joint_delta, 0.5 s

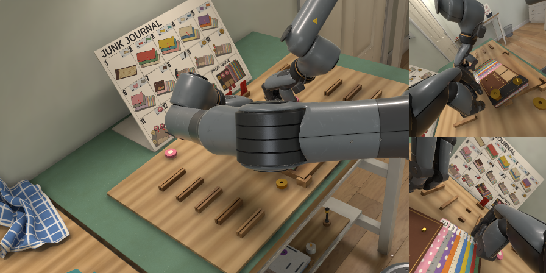R joints 123 43 -124 112 -114 51 -68, 523 -58 846, 7 -1 -100, 99 -14 7, 0, tips 24 44 80, 24 47 124, 6 43 75, -13 40 67. L joints 92 67 -108 88 -25 57 97, 523 107 887, -13 -6 -99, 6 100 -7, 14, tips 17 -31 124, 25 -62 125, 6 -63 124, -13 -40 67. Torso joints 554. Base. Camera 58 866 1581, 49 -63 -61, -84 -52 -14

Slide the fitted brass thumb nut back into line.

R505504500518494506513500t500500500i500499500m500500500r500500501 L528582462608474333600512t500505500i500495500m500495500r500500500 B500500500
